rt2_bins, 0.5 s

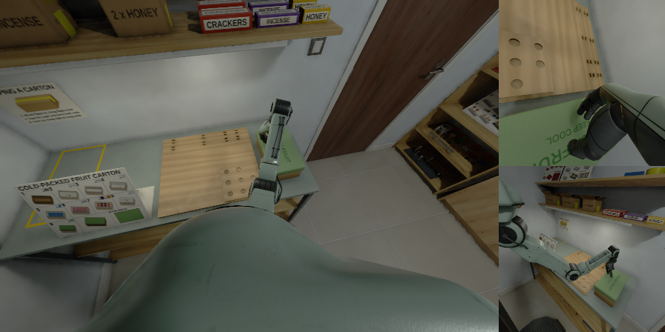R 662 -263 174, -13 -42 -90, 73 57 -38, 54, tips 20 19 149, 31 93 150, 8 93 150, -13 48 79. Base. Head -12 57. Camera 98 -14 869, 53 -11 -84, -20 -98 0

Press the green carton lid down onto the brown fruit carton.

0 129 110 130 174 108 81 134 128 128 128 128 128 128 128 128 128 128 128 128 128 128 128 128 128
